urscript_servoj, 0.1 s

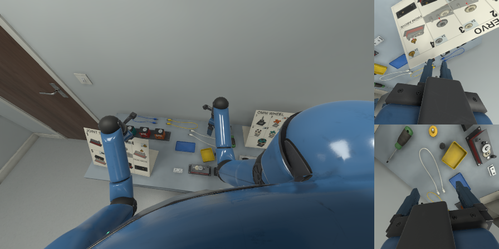R joints 20 10 104 0 -114 127, 459 -351 1030, 0 0 -100, -56 83 0, 94. L joints -10 13 114 0 -108 123, 541 133 1118, 33 -5 -94, 87 39 29, 23. Torso joints 845. Base. Head -22 56. Camera 95 -27 1758, 51 -20 -83, -37 -93 0
servoj([0.3410, 0.1683, 1.8234, -0.0001, -1.9910, 2.2100]) # right
rq_move(0) # right
servoj([-0.1790, 0.2310, 1.9953, -0.0078, -1.8851, 2.1433]) # left
rq_move(193) # left
set_torso([0.845])
set_base([0.000, 0.000, 0.0000])
set_head([-0.3757, 0.9850])

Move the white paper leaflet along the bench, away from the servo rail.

servoj([0.3409, 0.1692, 1.8217, 0.0000, -1.9905, 2.2101]) # right
servoj([-0.1601, 0.2777, 1.9291, -0.0299, -1.8758, 1.8875]) # left
rq_move(158) # left
set_base([0.000, 0.000, 0.0003])
